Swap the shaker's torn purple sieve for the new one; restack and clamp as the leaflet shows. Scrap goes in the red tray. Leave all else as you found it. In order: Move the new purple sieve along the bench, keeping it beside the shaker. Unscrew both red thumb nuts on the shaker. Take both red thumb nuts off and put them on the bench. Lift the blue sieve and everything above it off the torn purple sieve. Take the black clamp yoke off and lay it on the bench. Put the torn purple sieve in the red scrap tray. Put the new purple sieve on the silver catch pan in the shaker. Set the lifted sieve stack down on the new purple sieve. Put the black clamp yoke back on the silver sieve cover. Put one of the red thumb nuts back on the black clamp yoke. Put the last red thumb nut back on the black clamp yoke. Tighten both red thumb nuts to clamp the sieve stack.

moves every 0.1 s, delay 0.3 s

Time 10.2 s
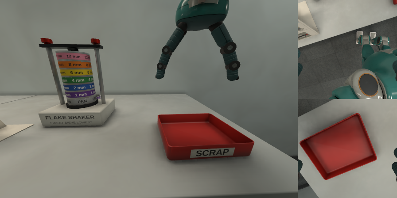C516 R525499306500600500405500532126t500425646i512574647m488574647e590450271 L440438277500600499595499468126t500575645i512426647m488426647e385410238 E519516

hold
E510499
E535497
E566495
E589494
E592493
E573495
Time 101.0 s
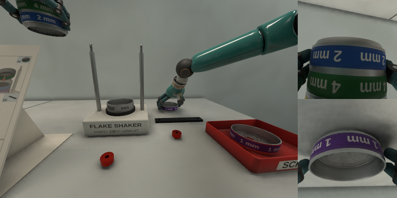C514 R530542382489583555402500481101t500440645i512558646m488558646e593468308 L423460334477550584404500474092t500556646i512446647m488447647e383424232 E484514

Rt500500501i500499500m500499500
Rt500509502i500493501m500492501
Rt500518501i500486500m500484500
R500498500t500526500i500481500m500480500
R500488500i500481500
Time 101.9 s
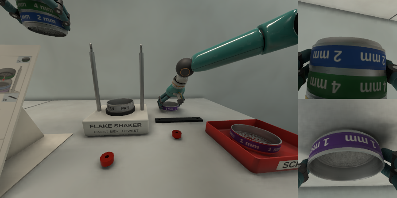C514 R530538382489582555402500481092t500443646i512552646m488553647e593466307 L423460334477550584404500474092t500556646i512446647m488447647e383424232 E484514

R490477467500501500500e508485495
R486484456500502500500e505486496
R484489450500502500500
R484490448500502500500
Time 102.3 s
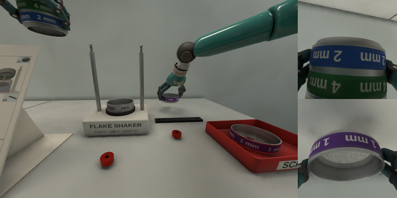C514 R529526378489582556402500481092t500443646i512552646m488553647e596461306 L423460334477550584404500474092t500556646i512446647m488447647e383424232 E484514

R484492448499502499500
R483491448499502500500
R481491448499502500500
R477491451500502500500e475496511
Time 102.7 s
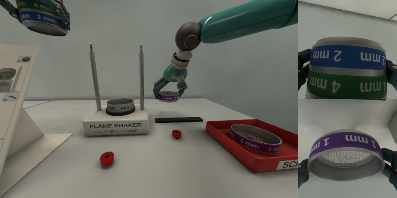C514 R522521358490582556401500483092t500443646i512552646m488553647e598457305 L423460334477550584404500474092t500556646i512446647m488447647e383424232 E484514

R470492456500502500500e464495515
R462494463499503499500
R455494470499503499500
R450496477499503500500
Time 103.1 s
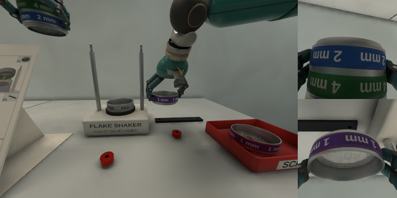C514 R514516337492582556401500486092t500443646i512552646m488553647e591455308 L423460334477549584403500474092t500556646i512446647m488447647e383424233 E484514

R449497484500503500500
R451498497500503500500
R455498508e457500498
R467499512e472498497
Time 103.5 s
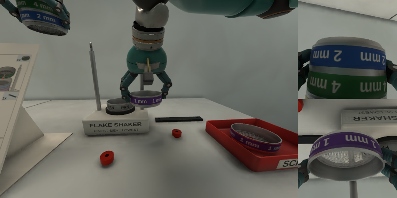C514 R492514322495583556400500491092t500443646i512552646m488553647e561455315 L423460334477550584404500474092t500556646i512446647m488447647e383424233 E484514

R479499511
R490500506
R497499502
hold
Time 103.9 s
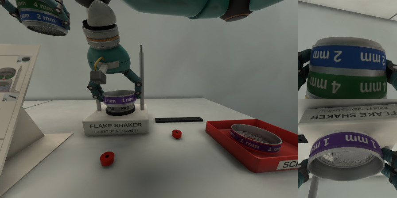C514 R477514325497583556400500494092t500443646i512552646m488553647e549456314 L423460334477549584404500474092t500556646i512446647m488447647e383424232 E484514

hold
hold
R500501509
R499502519500500501500
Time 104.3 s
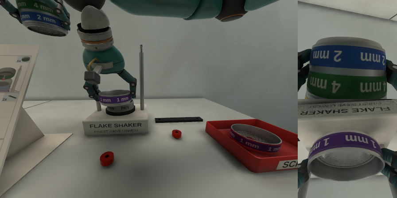C514 R474514326497583556400500493092t500443646i512552646m488553647e547456314 L423460334477550584404500474092t500556646i512446647m488447647e383424233 E484514

R498503524
R498502523
R499502521500500500500
R499502519
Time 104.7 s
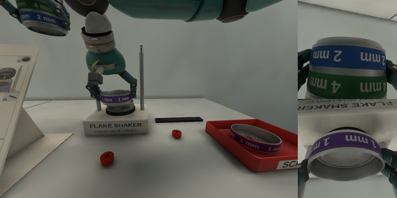C514 R474515330496583556400500494092t500443646i512552646m488553647e548457314 L423460334477550584404500474092t500556646i512446647m488447647e383424233 E484514

R500504512
R500506504
R500507500
R500507500
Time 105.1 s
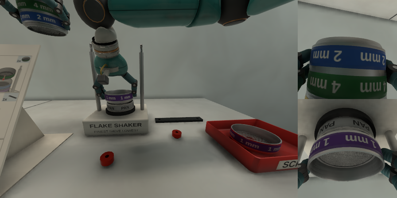C514 R473516341496583556400500494092t500443646i512552646m488553647e549459314 L423460334477550584404500474092t500556646i512446647m488447647e383424232 E484514

R500504500
hold
R500501499
hold
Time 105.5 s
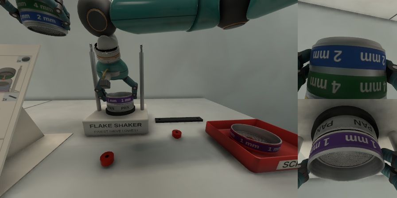C514 R473519341496583556400500494092t500443645i512552646m488552647e549460315 L423460334477550584404500474092t500556646i512446647m488447647e383424233 E484514

Rt500519500i500484500m500484500
Rt500506500i500495500m500495500
R500500500t500499500i500501500m500501500
Rt500498500i500502500m500502500
R500499499t500498500i500503500m500503500
R501499498t500497500i500504500m500504500
R501499496t500492500i500510500m500509500
R501499491t500495500
R501499483
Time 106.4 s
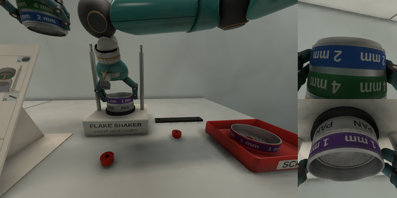C514 R473519341496583556400500494098t500440645i512555646m488555646e549460315 L423460334477550584404500474092t500556646i512446647m488447647e383424233 E484514

R502498474i500502500e497495499
R502498468
R502499471t500501500
R502500479
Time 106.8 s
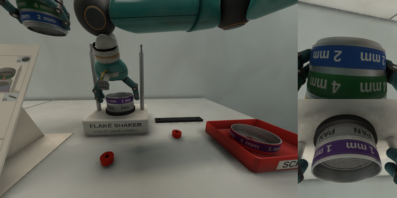C514 R473519336496583556400499493112t500434645i512564646m488563647e548459314 L423460334477550584403500474092t500556646i512446647m488447647e383424232 E484514

R501500489
hold
hold
hold
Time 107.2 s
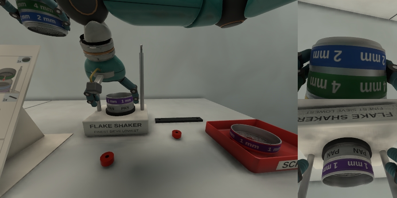C514 R474519325496583556400499493112t500435645i512564646m488564647e547459314 L423460334477550584404500474092t500556646i512446647m488447647e383424232 E484514

R510498494t500509500i500491500m500492500 L511498498500501500500
R521497488499500500500t500512500i500487500m500488500 L522498496500502500500
R535496484498497499500t500511500i500487500m500488500 L533498495500504500500
R545495484497493498500t500507500i500487500m500488500 L538498495500505500500
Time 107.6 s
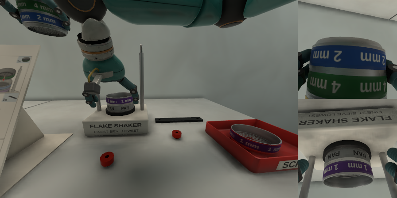C514 R474519324496583556400499493111t500435645i512564646m488563647e547459314 L423460334477550584404500474092t500556646i512446647m488447647e383424232 E484514

R551493492493485497500t500504500i500487500m500488500 L540498494500504500500
R553493501489477497500t500504500i500487500m500488500e581486487 L541498494500504500500e519488515
R554493507487474496500t500506500i500488500m500488500e585485477 L541498494500505500500
R552494510488472495500t500509500i500489500m500488500e575488470 L540498494500505500500
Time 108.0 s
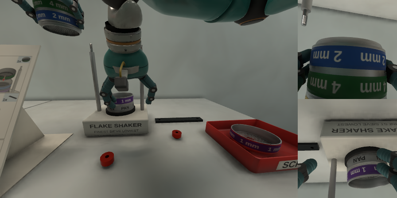C514 R490517318493585552401501485083t500448645i512547646m488548647e559458315 L437460332482550585402500479092t500556646i512446647m488447647e387422237 E484514

R542498516490470493500t500510500i500495500m500495500 L539497494500505500500
R532504522492469491500t500510500i500495500m500495500 L539499494500505500500
R524508527493468490500t500512500m500496500 L538503495500504500500
R520510530494468490500t500504500i500495500m500495500 L536510496500504500500
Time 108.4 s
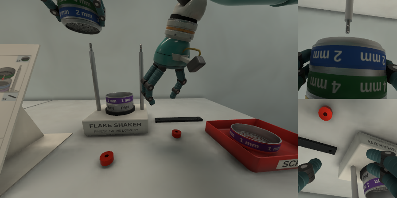C514 R512514321482593532414501448061t500455645i512533646m488534647e593452306 L455460330488550586401500486092t500556646i512446647m488447647e395417244 E484514

R519510530495468490500t500502500i500499500m500498500 L528519497500503500500e519501517
R518510530496467490500t500503500i500498500m500497500 L518527497500502500500e514507517
R518511529496467490500t500512498i500492498m500492498 L508533499e508512516
R517512528496468490500t500502500i500499500m500499500 L502535500500501500500e504516515
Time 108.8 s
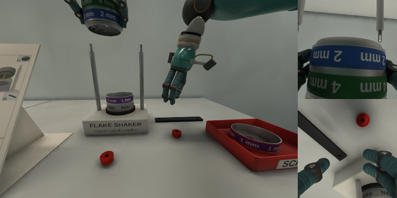C514 R524518334487598512453504412047t500465645i512529646m488530647e601453302 L472464328493550587400500492092t500556646i512446647m488447647e407416254 E484514

R514519524497473492500t500500501i500503500m500503500 L500536501e504518515
R510524518498480494500i500505501 L500535501e504517514
R507526509499489496500 L500537500e505520515
R502520503 L500536500e505522515
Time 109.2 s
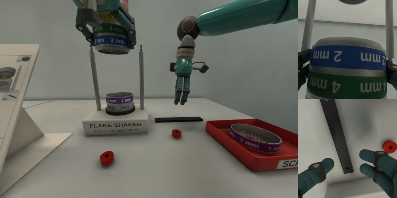C514 R531524345497600501496501400040t500470645i512527646m488527646e596457306 L474479328494549587400500494092t500556646i512446647m488447647e409423260 E484514

R500509500 L500534500e504523514
R500504499 L499535501e505522513
L499528506
L499520511
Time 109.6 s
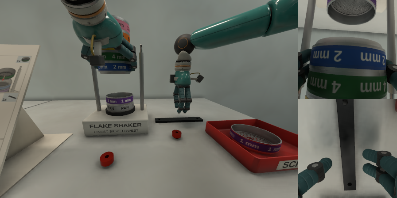C514 R533533348500600500506500400043t500469646i512530646m488530646e594461307 L474496329495550587400500494092t500556646i512446647m488447647e411432267 E484514

L499514514
L499510516
L498506516
L498504513
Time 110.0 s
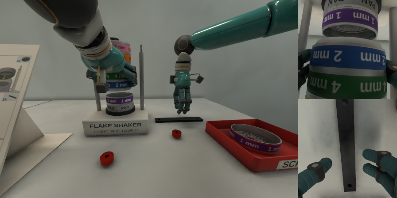C514 R533533348500600500506500400043t500469646i512530646m488530646e594461307 L473506333495550587400500494092t500556646i512446647m488447647e412439271 E484514

L500501507
hold
hold
L500498499500499500500
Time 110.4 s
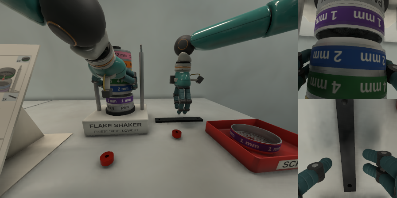C514 R533533348500600500506500400043t500469646i512530646m488530646e594461307 L473508339495550587400500494092t500556646i512446647m488447647e413442272 E484514

hold
hold
L500502499499500500500
L500505499
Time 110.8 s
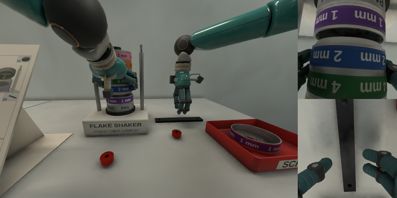C514 R533533348500600500506500400043t500469646i512530646m488530646e594461307 L473509339494550586400500493092t500556646i512446647m488447647e413442272 E484514

L500506499
L500504500
L500503500500500500500
L500503499e503500501
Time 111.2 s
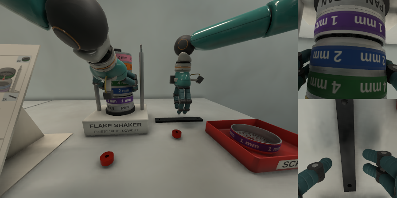C514 R533533348500600500506500400043t500469646i512530646m488530646e594461307 L473511339494551586400500493092t500556646i512446647m488447647e413443273 E484514

L500502499
hold
hold
R500510500t500502499i500499500 L500501500t500485500i500512500m500511500
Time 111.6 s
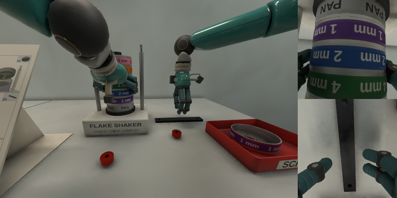C514 R533533348500600500506500400043t500469646i512530646m488530646e594461307 L473512339494551586400500493092t500556646i512446647m488447647e414444273 E484514

R499519500t500507498i500495499m500496499 L500500500t500501500i500500501m500500501
R500522500t500503500i500497500m500497500 Lt500501500i500498500m500498500
R500518500t500505499i500496499m500496499 L500499499t500502500i500497500m500497500
R500516500t500512497i500491498m500491498 L500499498t500503500i500497500m500497500
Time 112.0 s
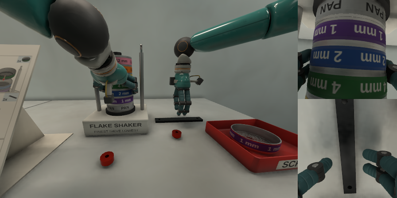C514 R533537348500600500506500400040t500471645i512528646m488530646e593463308 L473512339494551586400500493094t500557646i512446647m488446647e414444273 E484514

R500513500t500502500i500499500m500499500 L500499496t500507500i500493500m500492500
R500508500t500496501i500502501m500501501 L500500490t500507500i500493500
Rt500492503i500504502m500503502 L501500483t500504500
Rt500492502i500505502m500503502 L502500475
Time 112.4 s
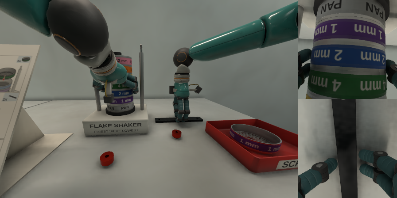C514 R533544348500600500506500400026t500480643i512522645m488523645e593466308 L473512338494551586400500493100t500560646i512443647m488443647e414444273 E484514

Rt500493502m500503502 L503500469t500499500e500495499
Ri500505501m500504501 L503500473
Rt500495501i500505501m500504501 L502499480
Ri500505501m500504501 L501500490
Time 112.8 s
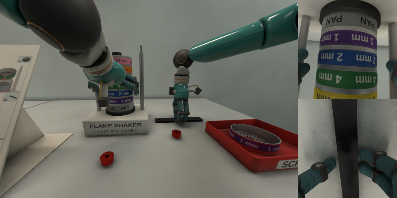C514 R533544348500600500506500400032t500474645i512524646m488524646e593466308 L474512330495551586400500494112t500566646i512437647m488437647e413444273 E484514

L500500497
Ri500504502
Rm500504502
Rt500498501
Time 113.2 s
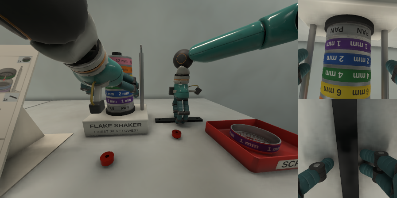C514 R533544348500600500506500400037t500472646i512526646m488525646e593466308 L474512322495551586400500493111t500565646i512437647m488437647e413443273 E484514

Rm500504501
Rt500501500i500504501 L500500501
hold
Rt500501500
Rt500502500 L500500501
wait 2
Rt500507499i500495500m500495500 L501500499498500500500t500491500i500507500m500507500
L501500497496500500500t500488500i500511500m500510500
Ri500495500m500494500 L501500496496500500500t500489500i500511500m500510500
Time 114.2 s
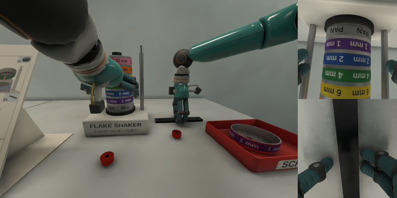C514 R533544348500600500506500400038t500471646i512526647m488526647e592466308 L474512322494551586400500493111t500565646i512437647m488437647e413443273 E484514

Rt500505500i500495500m500494500 L501501496495500499500t500493500i500511500m500510500
Rt500505500i500495500 L501501496494500499500t500496500i500511500m500510500
Rt500499500i500495500m500495500 L501501495493500499500t500496500i500511500m500511500
Rt500501500i500499500m500498500 L501501493491501500500t500494500i500511500m500511500
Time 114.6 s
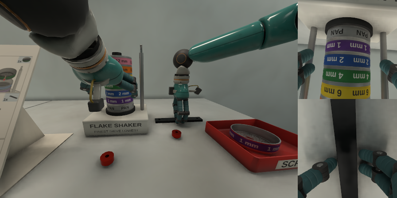C514 R533544348500600500506500400029t500477645i512523647m488523647e592466308 L474512321494555583400500493089t500554646i512447647m488447647e413441272 E484514

Rt500509497i500494498m500493498 L501501492491501500500t500492500i500512500m500511500
Rt500518494i500488496m500487496 L502501492490500499500t500491500i500511500m500512500
Rt500522491i500484494m500483494 L502502491489500499500t500492500i500505500m500505500e499490496
L501501491489500499500t500491500i500504500m500506500
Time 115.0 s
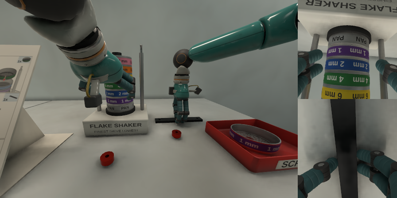C514 R533544348500600500506500400026t500478646i512521647m488521647e592466308 L475512318495564576400500494071t500548646i512460647m488459647e412439270 E484514

R501502500i500483494m500483494 L501502491489500499500t500500499m500502499
R501494500 L500503490489499498500t500494499i500508499m500508499
R501482500e503488498 L499504489489499498500t500496500i500501500m500501500
R500469500e503482498 L499504488490498499500
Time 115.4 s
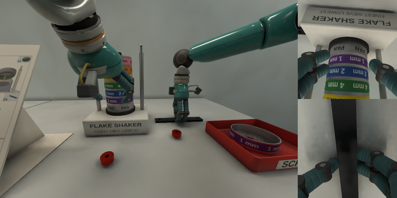C514 R533544348500600500506500400022t500481645i512520646m488520646e593466308 L475513313496575566400500493052t500538646i512468647m488468647e411435269 E484514

R499461500500499500500e503482497 L498505488490497499500i500499500m500499500
R500453500e502480497 L497507488490497498500t500497500i500499500m500499500
R500447500e502477496 L496507489491497498500
R500446499e501478496 L495508488492496498500
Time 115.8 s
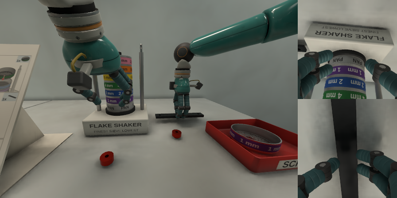C514 R533537348500600500506500400022t500481645i512520646m488520646e593462308 L475515309496584555400501491046t500534645i512471647m488471647e410434267 E484514

R500445500e498478497 L496507488492496498500
R500445500e497479497 L496508488492496498500
R500444500e494479498 L496507489492496498500
R500444500e493479498 L496506488492497498500
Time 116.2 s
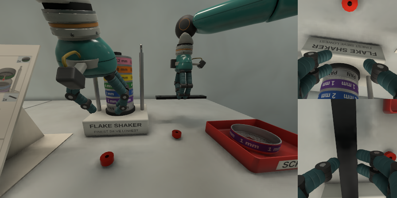C514 R533513348500600500507500400022t500481645i512520646m488520646e594451306 L473518303495591541401502485044t500532646i512470647m488470647e407436267 E484514

R499445500e490478497 L496507488492497498500
R498446500 L496508488491496498500
R494447500 L496508489491496498500
R481454498e475478501 L496507489492497499500
